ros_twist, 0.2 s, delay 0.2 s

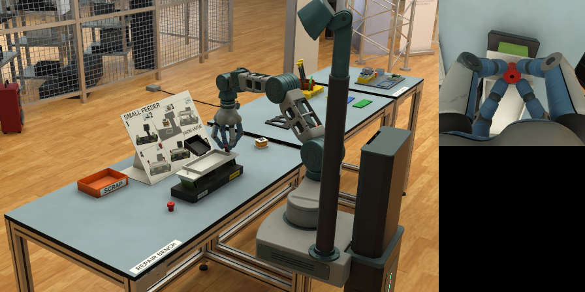R 540 -312 133, 0 0 -100, -78 63 1, 25, tips 0 -22 156, 22 0 157, 0 22 157, -22 0 157. Base. Camera -512 1510 995, 47 -79 -38, -86 -51 0

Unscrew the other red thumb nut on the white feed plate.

twist: {linear: {x: -0.003, y: -0.002, z: 0.002}, angular: {x: -0.01, y: 0.00, z: -2.19}}
gripper: {position: 0.042}
thumb: {thumb_x: 0.000, thumb_y: 0.010, thumb_z: 0.004}
index: {index_x: 0.000, index_y: 0.000, index_z: 0.000}
middle: {middle_x: 0.000, middle_y: 0.000, middle_z: 0.000}
ring: {ring_x: 0.007, ring_y: 0.000, ring_z: 0.004}
cmd_vel: {linear: {x: 0.000, y: 0.000}, angular: {z: 0.00}}
